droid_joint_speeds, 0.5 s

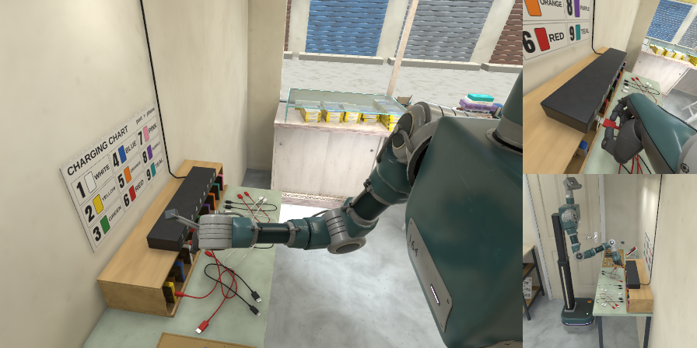R joints 10 20 -20 103 -22 -96 112, 526 -264 126, 42 -2 -91, 2 -100 3, 3, tips 17 36 106, 18 63 107, 6 45 62, -10 43 56, -22 42 51. Torso joints 903. Base. Camera 291 279 731, 9 -84 -54, -99 -12 3

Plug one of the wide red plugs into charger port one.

[0.05, -0.02, 0.01, -0.06, 0.01, 0.04, -0.01, 1.00, 0.000, 0.000, 0.000, 0.000, 0.000, 0.000, 0.000, 0.000, 0.000, 0.000, 0.000, 0.000, 0.000, 0.000, 0.000, 0.000, 0.000, 0.000, 0.000]
